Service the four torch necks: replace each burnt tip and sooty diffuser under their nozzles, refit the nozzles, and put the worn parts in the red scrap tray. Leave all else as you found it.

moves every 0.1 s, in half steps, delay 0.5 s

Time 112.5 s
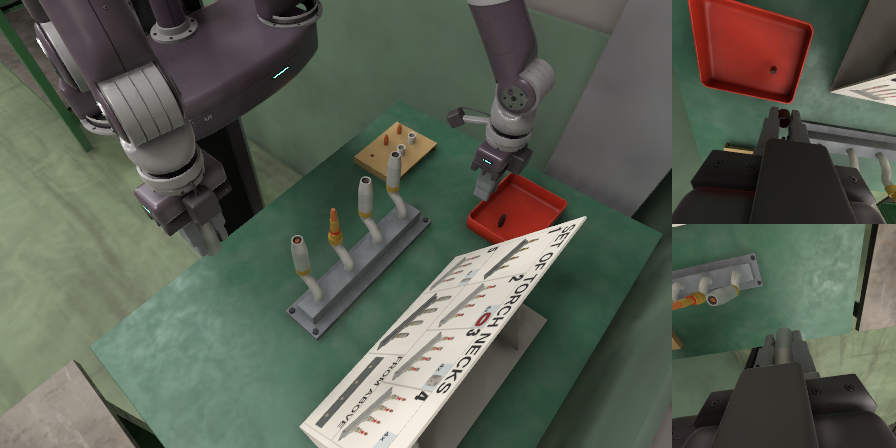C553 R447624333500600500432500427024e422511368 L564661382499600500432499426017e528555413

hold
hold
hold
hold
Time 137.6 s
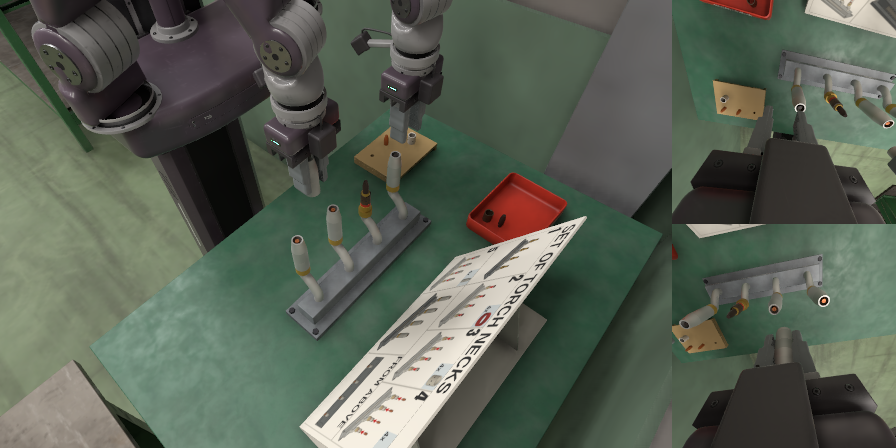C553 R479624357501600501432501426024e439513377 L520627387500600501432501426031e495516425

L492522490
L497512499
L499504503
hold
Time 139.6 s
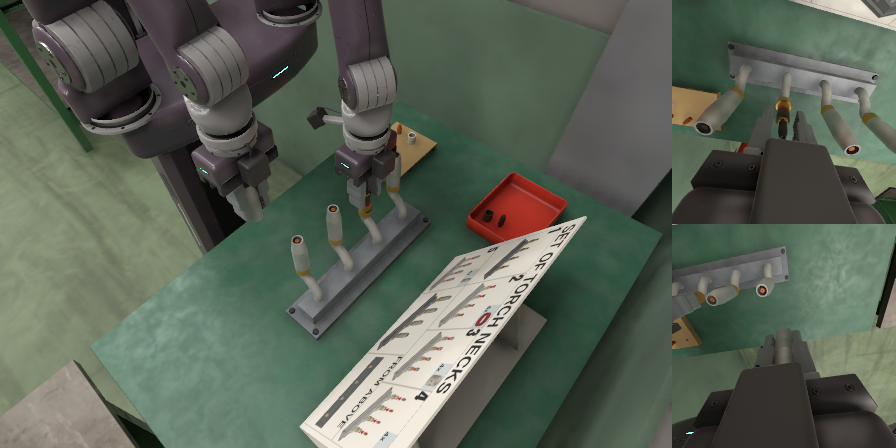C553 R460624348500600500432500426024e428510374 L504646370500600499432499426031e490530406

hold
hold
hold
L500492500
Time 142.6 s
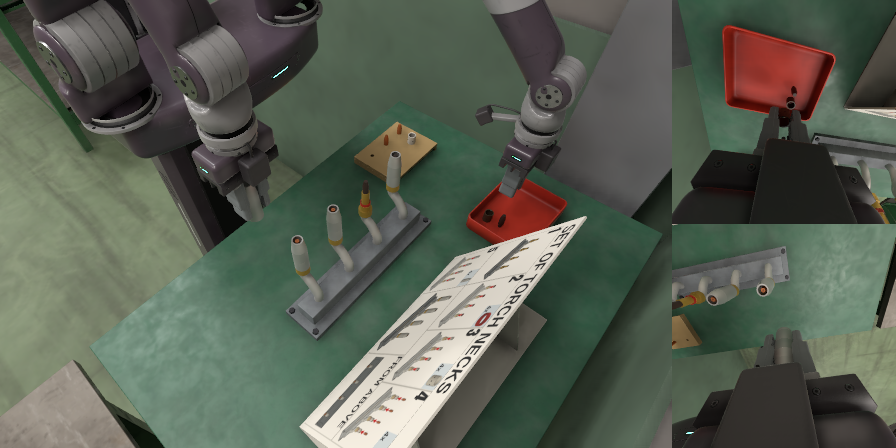C553 R461624348500600500432500426024e428510374 L575661384499600500432499427017e530558416

hold
L498508501
L499518503
L499532503
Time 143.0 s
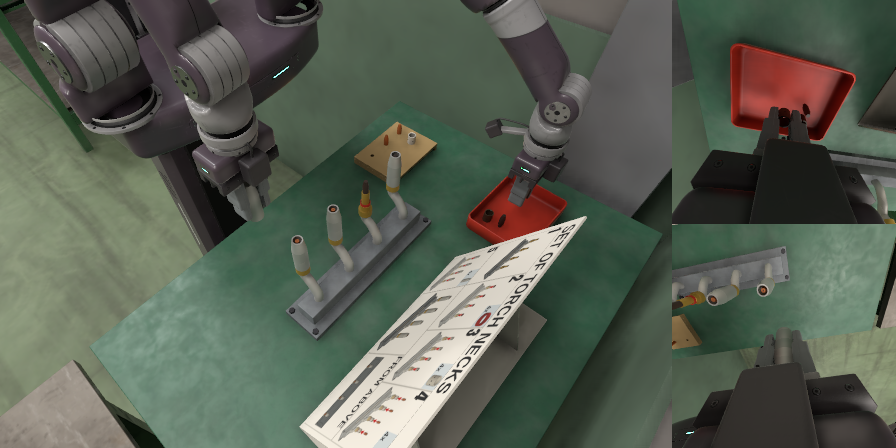C553 R461624348500600500432500426024e428510374 L580668385500600499432500426017e534569416

L499544503
L497544503
L499532503
L498518501
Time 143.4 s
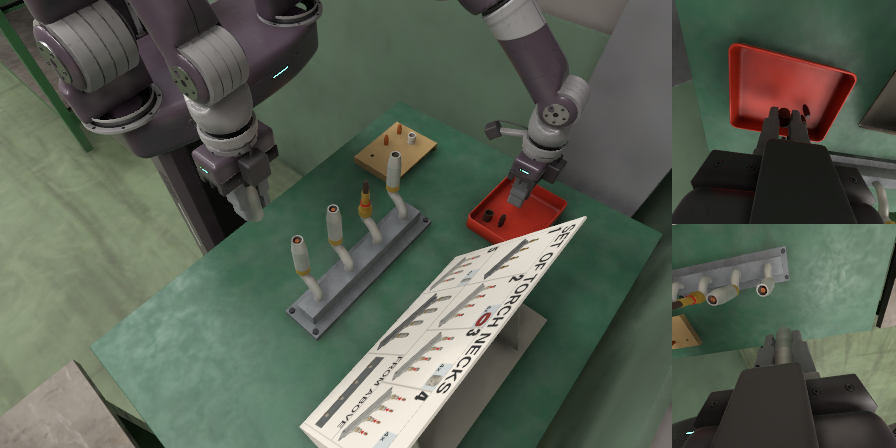C553 R461624348500600500432500426024e428510374 L580669385500600500432500426017e534569416

L498508501500500500514
hold
hold
hold
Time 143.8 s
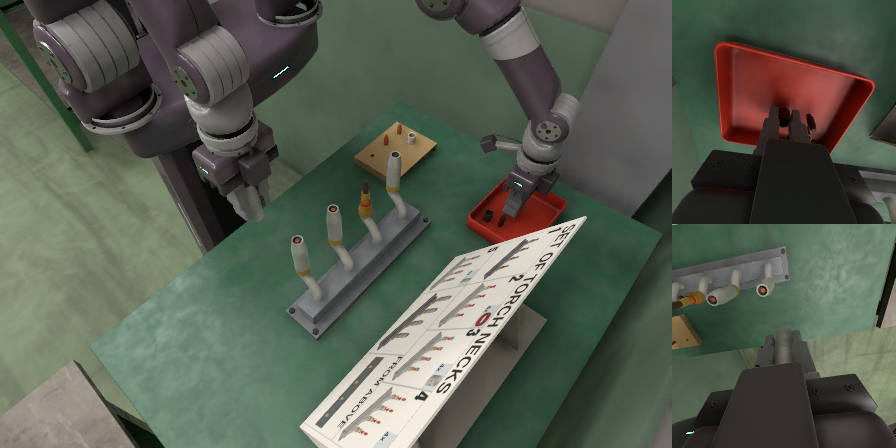C553 R461624348500600500432500426024e428510374 L580678386500600500432500426017e535578416

L498494501
L496482501
L496468501
L496446501
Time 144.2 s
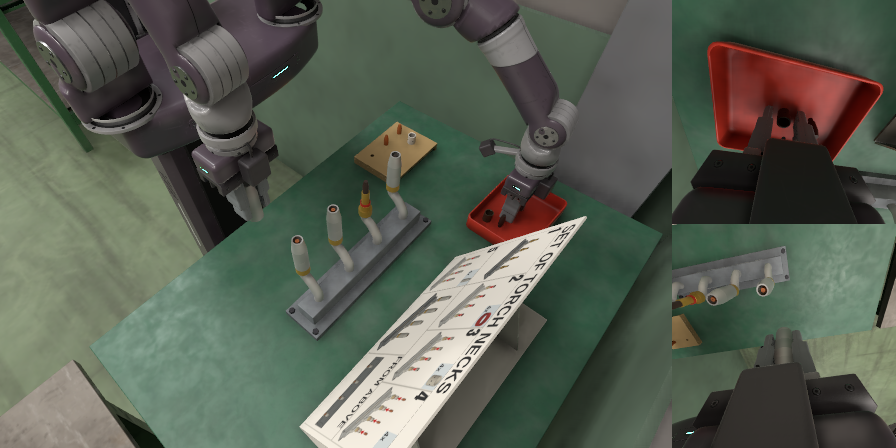C553 R461624348500600500432500426024e428510374 L580680385500600500432499426031e535579416

L495432504
L484440519
L468460539
L450480559
L435490575
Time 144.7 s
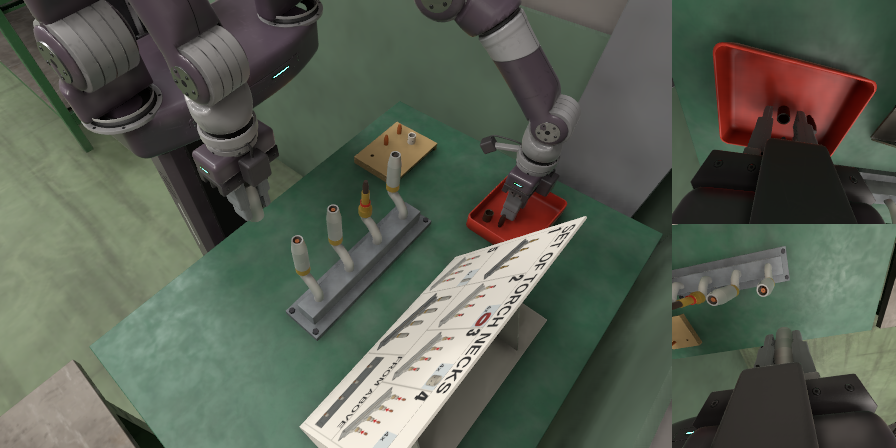C553 R461624348500600500432500426024e428510374 L580676386500600499432500426031e535573416

L428496585
L425498588
L426498585
L425498588
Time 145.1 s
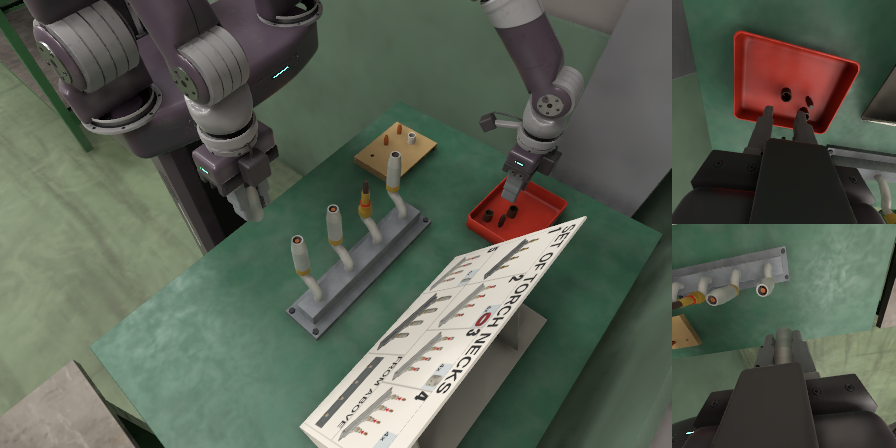C553 R461624348500600500432500426024e428510374 L577666389500600499432500426031e533562418

L425498586
L426498585
L428498585
L429500582
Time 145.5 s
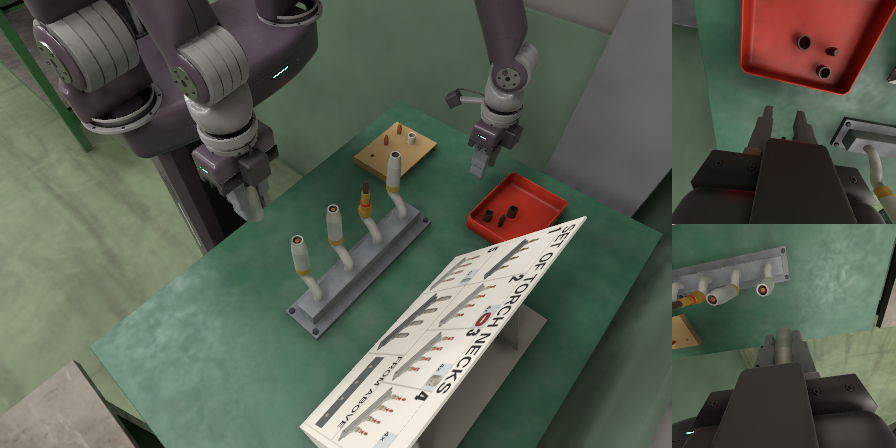C553 R461624348500600500432500426024e428510374 L562665408501600499432500426031e529547427

Re498500501 L439504569e506490532
L454508553e512502525
L473516530e512512514
L486518514e511518506
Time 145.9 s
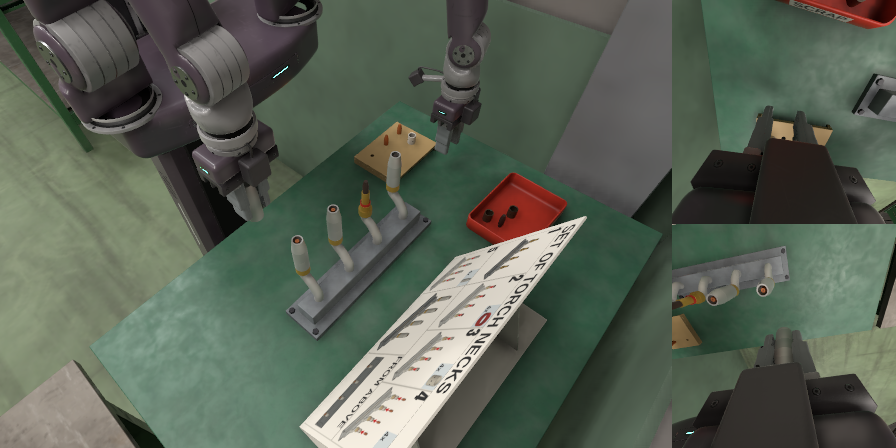C553 R461624348500600500432500426024e428510374 L549665423501600499432500426031e527542433

L493512505e507512501
Le504504499
hold
hold
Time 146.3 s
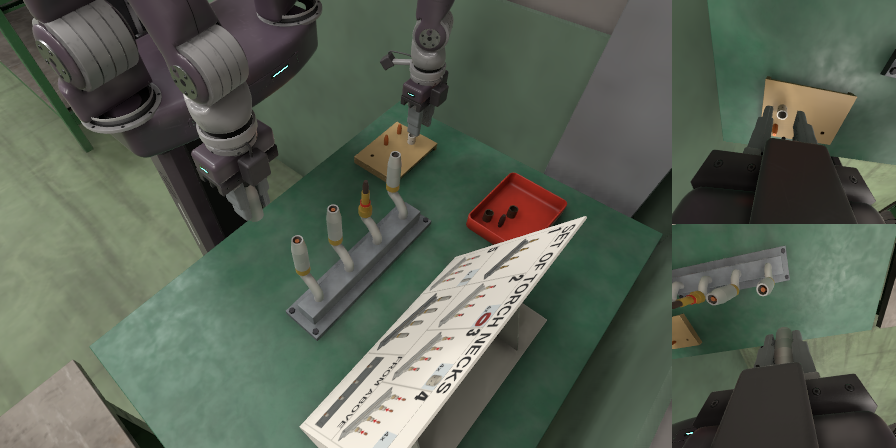C553 R460624348500600500432500426024e428510374 L537666437501600500432500426031e528540440

L498510501
L497520499
L497526499
L498526501
